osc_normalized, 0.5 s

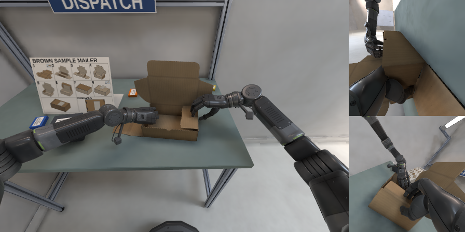R 526 -111 83, 4 55 -84, 6 83 55, 26, tips 15 26 124, 21 67 125, 4 67 124, -13 68 122, -28 70 109. L 576 99 20, 74 -13 -66, 16 99 -2, 0, tips 16 -33 122, 21 -46 124, 5 -45 122, -12 -45 120, -28 -49 109. Base. Head -1 42. Camera 92 -2 507, 72 -1 -70, -1 -100 0

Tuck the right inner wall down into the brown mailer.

[0.003, 0.012, -0.022, -0.067, 0.007, -0.008, 0.44, -0.001, 0.010, -0.005, 0.000, 0.000, 0.000, 0.000, 0.000, 0.000, 0.000, 0.000, 0.000, 0.000, 0.000, 0.000, 0.000, 0.002, 0.000, 0.000, 0.000, 0.000, 1.00, 0.000, 0.000, 0.000, 0.000, 0.000, 0.000, 0.000, 0.000, 0.000, 0.000, 0.000, 0.000, 0.000, 0.000, 0.000, 0.000, 0.000, 0.000, 0.000, 0.000]
